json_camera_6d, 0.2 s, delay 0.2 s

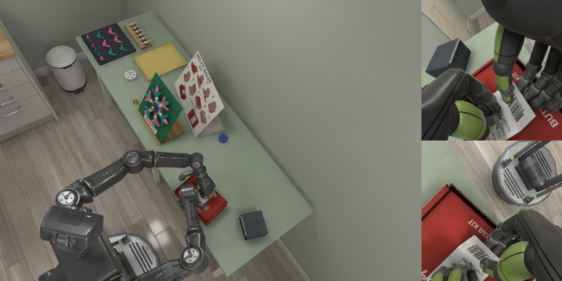R -76 303 1526, 33 -9 94, -50 82 26, 10, tips 15 35 124, 21 60 125, 4 60 125, -12 60 121, -28 62 109. L -45 280 1558, -17 52 84, -65 -70 30, 0, tips 15 -40 123, 21 -55 125, 4 -56 124, -12 -58 122, -28 -60 109. Base. Camera 2444, 10 -47 -88
{"right": {"position": [-0.076, 0.303, 1.526], "rotation": [0.797, 0.558, -0.232, -0.504, 0.825, 0.257], "gripper": 0.010, "thumb": [0.015, 0.035, 0.124], "index": [0.021, 0.060, 0.125], "middle": [0.004, 0.060, 0.125], "ring": [-0.012, 0.060, 0.121], "little": [-0.028, 0.062, 0.109]}, "left": {"position": [-0.045, 0.280, 1.558], "rotation": [-0.742, 0.489, -0.458, -0.647, -0.700, 0.301], "gripper": 0.000, "thumb": [0.015, -0.040, 0.123], "index": [0.021, -0.055, 0.125], "middle": [0.004, -0.056, 0.124], "ring": [-0.012, -0.058, 0.122], "little": [-0.028, -0.060, 0.109]}, "base": [0.000, 0.000, 0.000]}

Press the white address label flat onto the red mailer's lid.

{"right": {"position": [-0.076, 0.303, 1.526], "rotation": [0.796, 0.558, -0.232, -0.504, 0.825, 0.256], "gripper": 0.010, "thumb": [0.015, 0.035, 0.124], "index": [0.021, 0.060, 0.125], "middle": [0.004, 0.060, 0.125], "ring": [-0.012, 0.060, 0.121], "little": [-0.027, 0.062, 0.109]}, "left": {"position": [-0.047, 0.284, 1.565], "rotation": [-0.742, 0.490, -0.458, -0.648, -0.701, 0.299], "gripper": 0.007, "thumb": [0.015, -0.035, 0.125], "index": [0.021, -0.057, 0.125], "middle": [0.003, -0.058, 0.126], "ring": [-0.012, -0.059, 0.122], "little": [-0.028, -0.061, 0.109]}, "base": [0.000, 0.000, 0.000]}
